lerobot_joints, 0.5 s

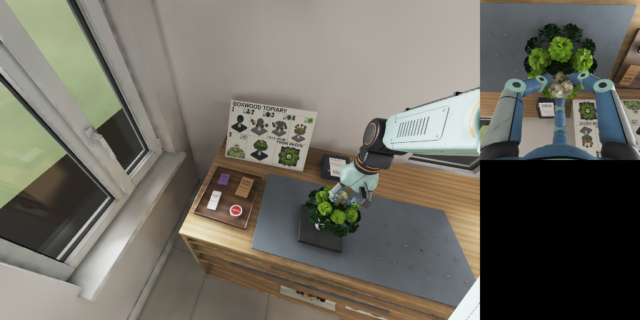R joints 0 17 113 0 45 -60, 439 1 1038, 1 0 -100, 50 87 0, 31, tips 0 -22 147, 20 12 147, -22 13 147. Torso joints 320. Base. Head 15 48. Camera 44 230 1570, 65 17 -74, 26 -97 0
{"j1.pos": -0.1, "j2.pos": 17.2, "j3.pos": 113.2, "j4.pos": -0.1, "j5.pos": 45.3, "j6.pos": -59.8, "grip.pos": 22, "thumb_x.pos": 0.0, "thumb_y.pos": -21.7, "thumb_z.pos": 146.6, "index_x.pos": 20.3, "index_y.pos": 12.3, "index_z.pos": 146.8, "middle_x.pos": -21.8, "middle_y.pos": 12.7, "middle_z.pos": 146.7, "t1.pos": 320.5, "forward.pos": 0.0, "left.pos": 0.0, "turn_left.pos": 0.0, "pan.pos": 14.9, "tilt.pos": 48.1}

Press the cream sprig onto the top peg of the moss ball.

{"j1.pos": -0.1, "j2.pos": 17.8, "j3.pos": 113.6, "j4.pos": -0.1, "j5.pos": 44.2, "j6.pos": -59.8, "grip.pos": 11, "thumb_x.pos": 0.0, "thumb_y.pos": -16.2, "thumb_z.pos": 144.7, "index_x.pos": 11.3, "index_y.pos": 8.9, "index_z.pos": 143.7, "middle_x.pos": -11.0, "middle_y.pos": 7.5, "middle_z.pos": 142.7, "t1.pos": 320.5, "forward.pos": -0.1, "left.pos": 0.0, "turn_left.pos": 0.0, "pan.pos": 14.9, "tilt.pos": 48.1}
